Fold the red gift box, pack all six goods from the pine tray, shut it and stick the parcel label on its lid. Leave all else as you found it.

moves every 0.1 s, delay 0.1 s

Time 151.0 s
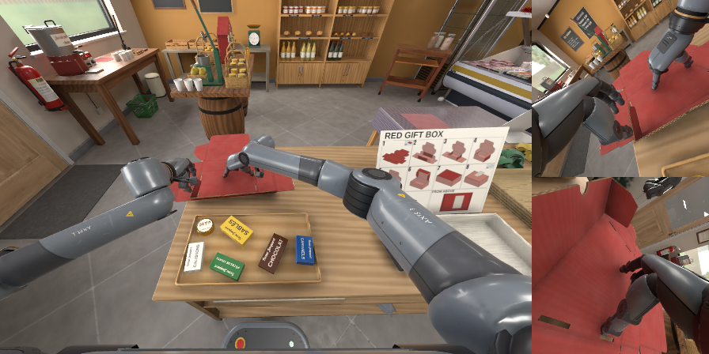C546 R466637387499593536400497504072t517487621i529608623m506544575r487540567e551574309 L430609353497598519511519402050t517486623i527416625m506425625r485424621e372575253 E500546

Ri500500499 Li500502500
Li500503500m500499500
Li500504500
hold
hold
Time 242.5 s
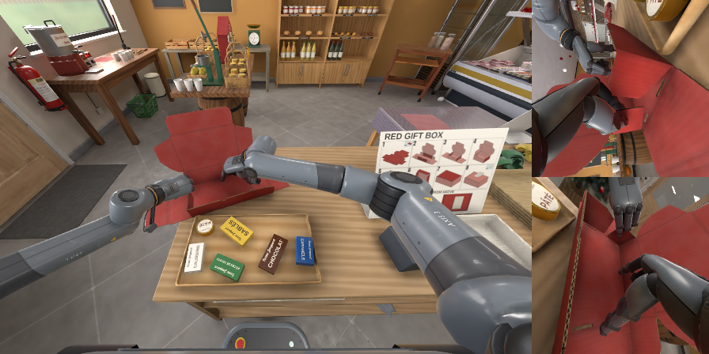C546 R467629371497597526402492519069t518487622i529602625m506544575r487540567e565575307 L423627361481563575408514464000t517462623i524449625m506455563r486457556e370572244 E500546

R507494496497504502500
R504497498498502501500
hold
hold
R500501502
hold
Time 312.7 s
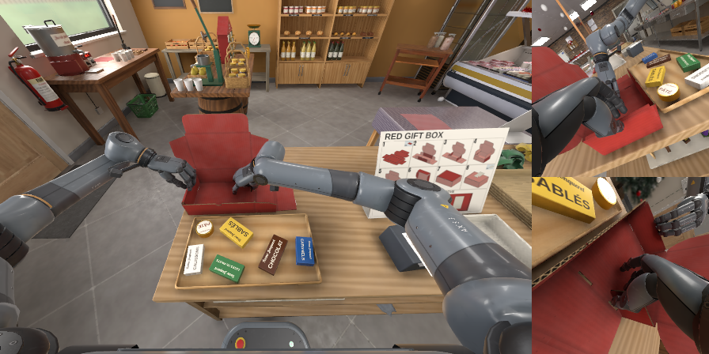C546 R480635364511593536401513495029t516532625i529609621m506546612r485579621e573577304 L426618353530595490405530494008t509466623i525441624m506441624r486441621e381571275 E500546

L492500503503500498500t505500500
L494503503t498499499
L496504502t494499500
hold
L499502501t498500500
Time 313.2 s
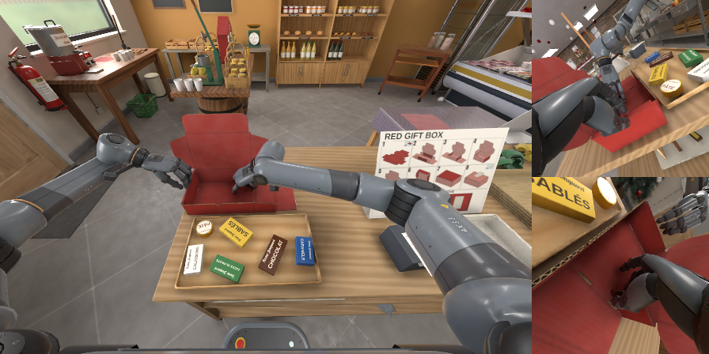C546 R480635364511593536401514495029t516532625i529609621m506546612r485579621e573577304 L423617354534594497406534496008t518466624i525441624m506441624r486441621e380572274 E500546

Lm500500501
hold
L499502501
L498503501
L498503501
L498503501
L498503502
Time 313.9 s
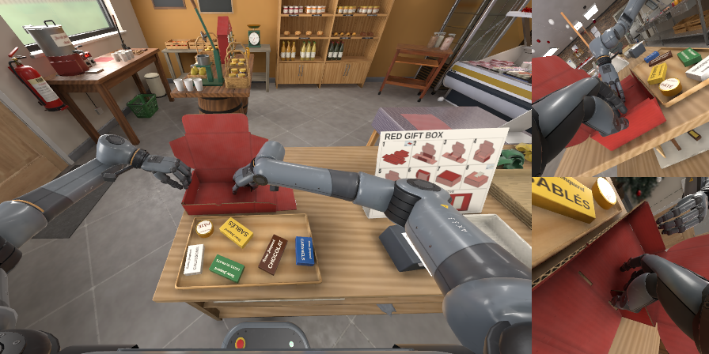C546 R480635364511593536401514495029t516532625i529609621m506546612r485579621e573577304 L422618354534594497406534496008t516466624i525441624m506441625r486441621e380572274 E500546

hold
Lm500500499
hold
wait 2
L500504501
L500507501m500500501
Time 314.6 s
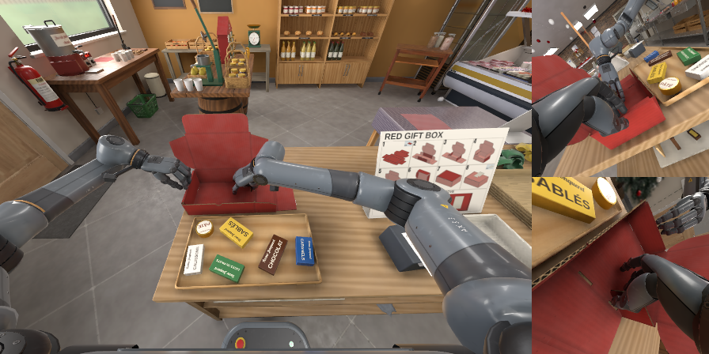C546 R480635364511593536401514495029t516532625i529609621m506546612r485579621e573577304 L422619354534594497406534496008t516466624i525441624m506441624r486441621e380572274 E500546

L499509501
L499511501m500499502
L499512501i500501501m500498502
R501510500 L500513501m500497503
L500513501i500503500m500496503
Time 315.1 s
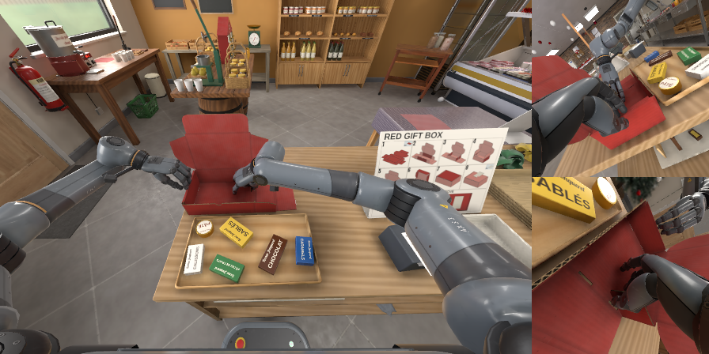C546 R480635365511592536401514496029t516532625i529610621m506546612r485579621e573577304 L422619355535594497406535496008t516466624i525440625m506442624r486441621e380573275 E500546

L500514501i500504499m500495502
Li500504498m500494502
Li500503498m500493501
Lm500492501
Li500505497
L501514501i500507497
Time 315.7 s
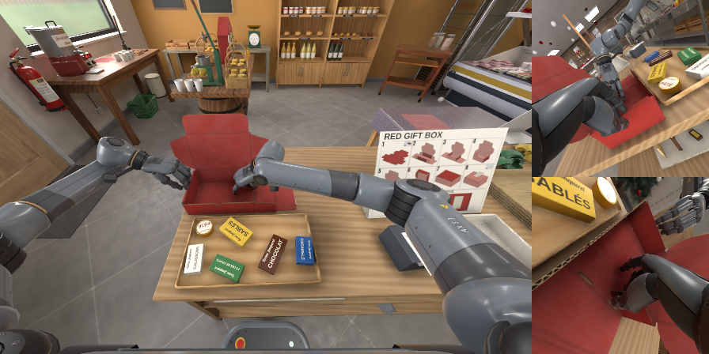C546 R480635365511592536401514496029t516532625i529610621m506546612r485579621e573577304 L422619355536593497407535496009t516466624i525439625m506441624r486441621e380573275 E500546

Li499510498m500494504
Li499508500m500496504
L500514501m500498503
R500511500 Li499508499m500497503
Li499509498m500497503
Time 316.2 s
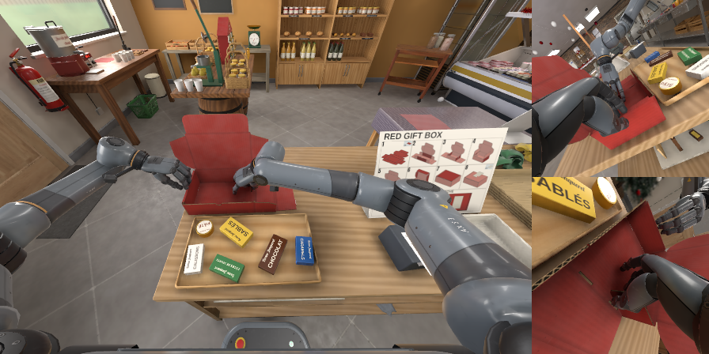C546 R480635365511592537401514496029t516532625i530610621m506546612r485579621e573577305 L422619355536593497407536496008t516466624i525440625m506441624r486441621e380573275 E500546

Li499509497m500496503
L500515501i500506497m500494503
Li500501499m500492503
Li500498499m500490503
Li500497499m500489503
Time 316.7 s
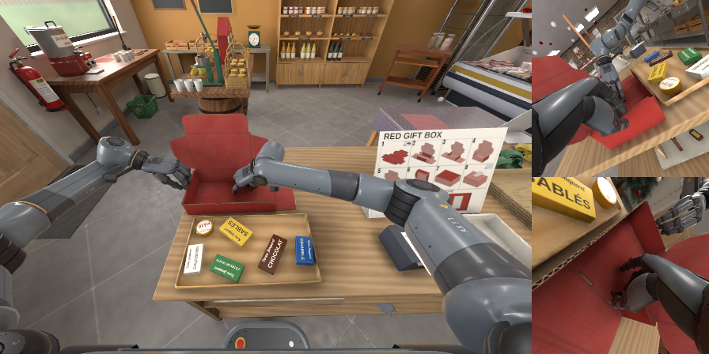C546 R480635365511592537401513496029t516532625i529610621m506546612r485579621e573577305 L422619355536593498407535496007t516466624i524442625m506442624r486441621e380573275 E500546

Li500497499m500488503
Rt501490500i500501500m500510507 Lm500489504
Rt502487499 Li500501501m500492504
Rt503488499m500510507 Li499507500m500496504
Rt500492499i500500499m500510504 Li499508500m500499503
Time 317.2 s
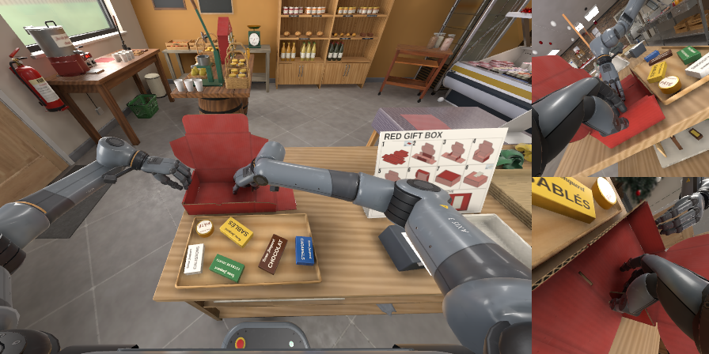C546 R480635365511593536401513496044t518522624i529610621m506555618r485579621e573577304 L422619355535594498407535496009t516466624i525439624m506440624r486441621e380573275 E500546

Rt499499500m500509503 Li499508499m500500503
Rt498502501m500509502 Li499508499m500499503
Rt499503501i500499501m500509501 Li500506499
Rm500509501 Li500504499m500495503
Ri500500501m500509501 Li500501498m500492502
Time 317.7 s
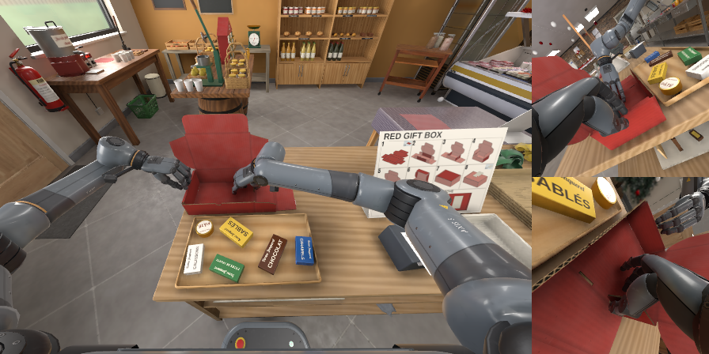C546 R480635365511593536401513496051t517522625i530610621m506569622r485579621e573578304 L422619355536593498407535496006t516466624i524443625m506444625r486441621e380573275 E500546

Rm500509501 Li501495500m500490502
Rm500509500 Li501493500m500489501
Rm500509500 Li501495500m500488502
Rm500509500
Li500500501m500492503
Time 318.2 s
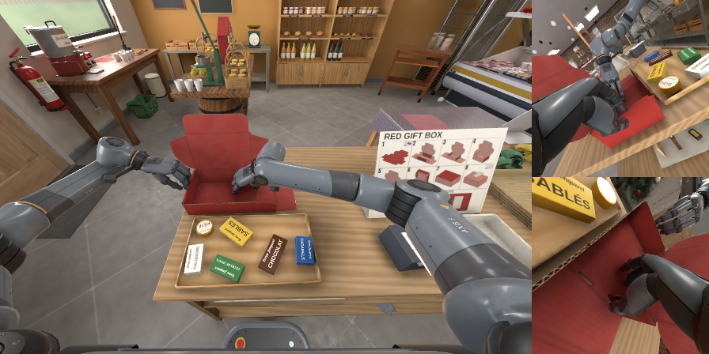C546 R480635365511593536401513496057t517522625i529609622m506582622r485579621e574577304 L421620355535594497407535495011t516466624i525438624m506439623r486441621e381573275 E500546

Rm500504500 L503511501i499507500m500497503
L503507501i499508500m500501503
L503504501499501502500i499508499m500505502
L503503502499503502500i499508499m500505501
L502502502498504501500i500503500m500501502
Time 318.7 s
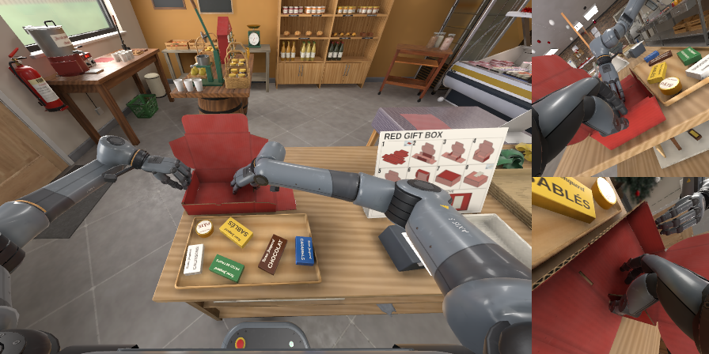C546 R480635365510593536401513496060t517522625i530610621m506587622r485579621e573577304 L422619355534594497406534496004t516466624i524445624m506444624r486441621e380573274 E500546

L501502501499502501500i500497501m500496503
L501503501i501494501m500490503
Lm500489502
Lm500491500
L501502501m500491500
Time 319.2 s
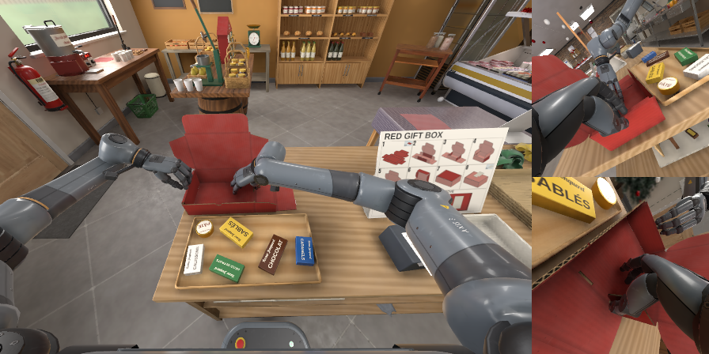C546 R480635365510593536401513496059t517522625i529610622m506587622r485579621e574577304 L423619355533594495406533498006t516466624i524442625m506444624r486441621e381572276 E500546

L501499501i500499500m500489501
L501497501m500492502
R500510500 Lm500501501
Lm500506500
Lm500508499
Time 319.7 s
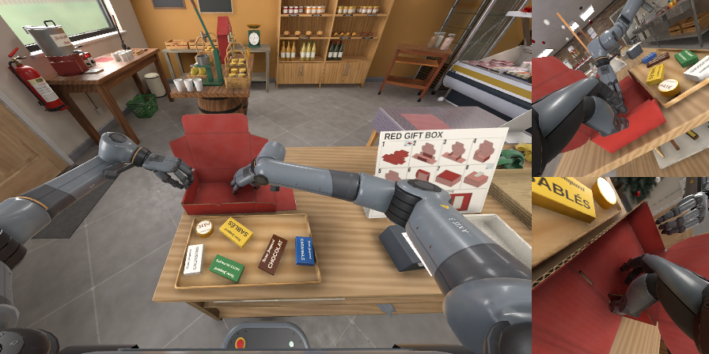C546 R480635365510593536401513496060t517522625i530610621m506587622r485579621e574577304 L423618354533594495406533498011t516466624i525441625m506436625r486441621e381572275 E500546

hold
L499503502
L498506502
L497510501
L498513501
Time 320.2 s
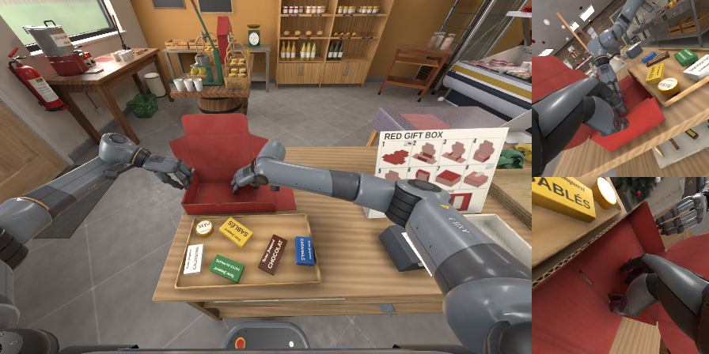C546 R480635365510593536401513496060t517522625i530610621m506587622r485579621e573577304 L423619355533594495406533499008t516466624i525441625m506441624r486441621e381572276 E500546

L498516501m500501501
Lm500502502
L498514501m500505502
Lm500507501
Lm500508501
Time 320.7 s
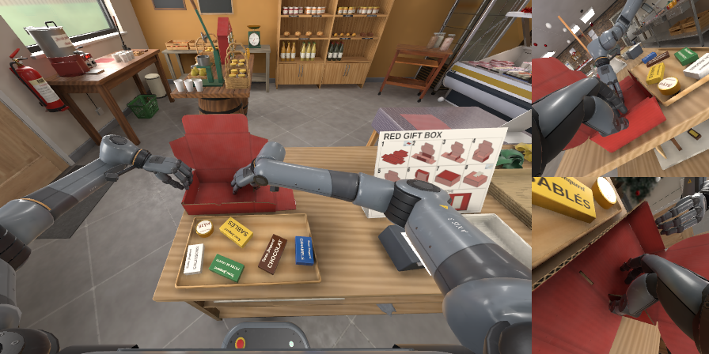C546 R480635365511593536401513496060t517522625i530611621m506587622r485579621e573578304 L423619355534594497406534499008t516466624i525441625m506442623r486441621e381573276 E500546

Lm500506501
L496515501m500504502
L496515501m500501502
Lm500498502
Lm500496501
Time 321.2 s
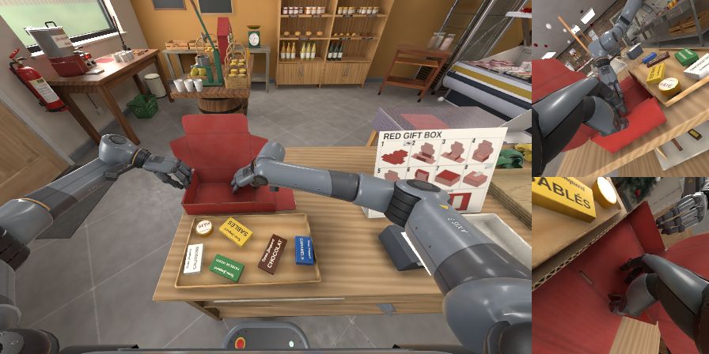C546 R480635365511593536401513496060t517522625i530611621m506587622r485579621e573578304 L423618355535594497406535500007t516466624i525441625m506443625r486441621e381573276 E500546

Lm500495500
Lm500495500
hold
Lm500499503
Li500501499m500504502
R499501500 Li500502499m500509501
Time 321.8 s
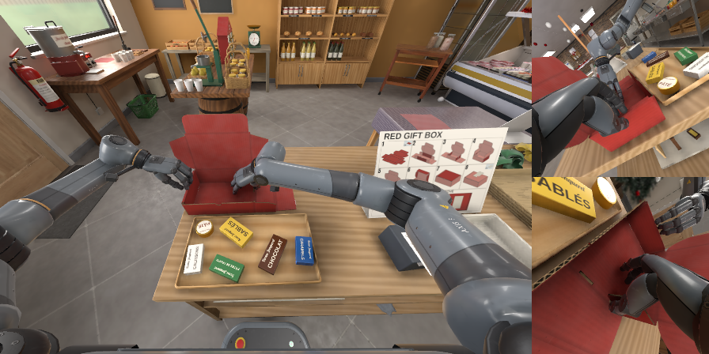C546 R480635365511593536401513496060t517522625i530610621m506587622r485579621e573577304 L422619355534594496406534499010t516466624i525440625m506438623r486441621e381573276 E500546

R499490500 Lm500509500
R501475499500502496500 L498513501i500500501m500509500
R503465496500506496500t500502499m500500501
R507467491500509497500t500503499m500499501 Li500499500m500502502
R511475486499512498500t500503499m500499502 Lm500492505
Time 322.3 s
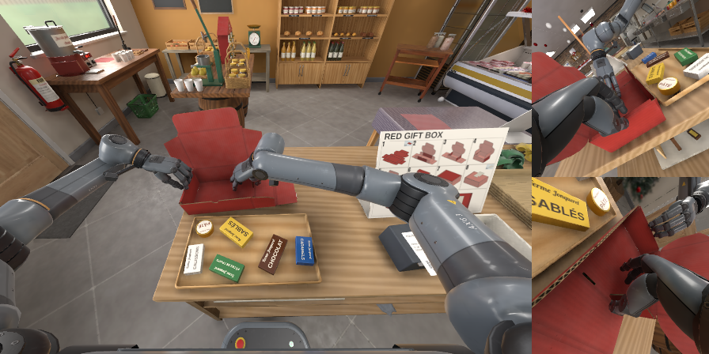C546 R482625363516592536401517500059t517523624i530611621m506588622r485579621e575573305 L423619355534594496406534499003t516466624i525441625m506450621r486441621e381573276 E500546

R514480483499514498500t500502500 Lm500484508
R516484482500514498500
R517491480499515499500t500501500 L501513501m500484507
R518497479498515499500 Lm500483505
R519500479498515499500 Lm500486505
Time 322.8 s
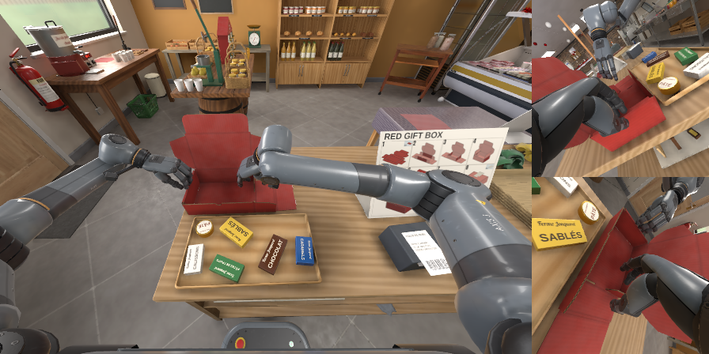C546 R490614352527592530405520525056t517526624i530610621m506587624r485579621e584570302 L422619355534594497406534499009t516466624i525441624m506440625r486441621e381573276 E500546

R520502478498515500500 L500513500m500491504
R520502478498515500500 Lm500498503
R520501478498515499500e514498491 L503512501m500505502
R518500480498514499500 Lm500509501
R515501481498513499500 L500513500m500509500
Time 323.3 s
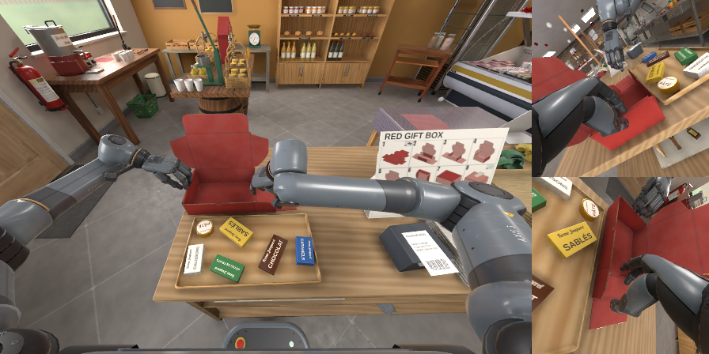C546 R502613338534592518417521551055t517527624i530610621m506587624r485579621e593570296 L422619355535594496406534499010t516466624i525441624m506439624r486441621e381573276 E500546

R512501485499511499500 Lm500509500
R510502490499508500500 Lm500505501
R505502496499504500500 Lm500501502
R501502501499502499500 Lm500494504
R498502502 Lm500487505
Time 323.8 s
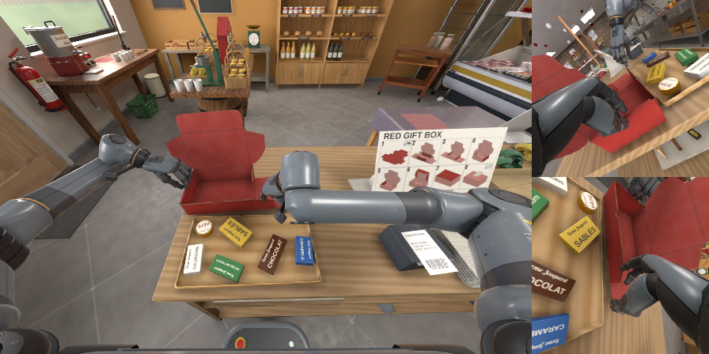C546 R508613330536593511427521565055t517527624i530610621m506587624r485579621e598571292 L423618355534594497406534499005t516466624i525441624m506448623r486441621e381573276 E500546

Lm500485505
Lm500485504
hold
R500501503 Lm500492504
R501501504 Lm500499503
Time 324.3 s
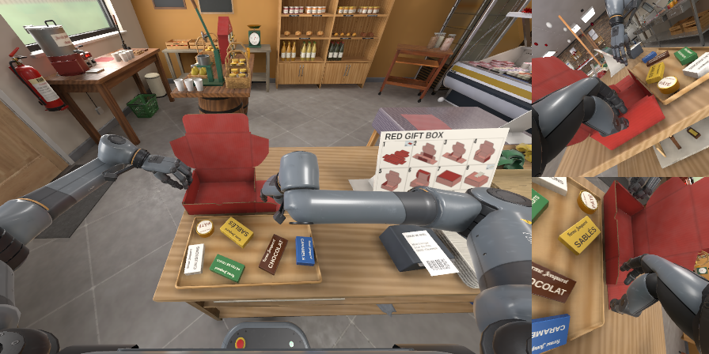C546 R509613330537592510428522565055t517527624i530610621m506587624r485579621e598571292 L422619355534594497406534499011t516466624i525441624m506436625r486441621e381573276 E500546

R501501503 L503512501m500505502
R501501502 Lm500509501
Lm500509500
Lm500508500
R498502503 L498514500m500505501
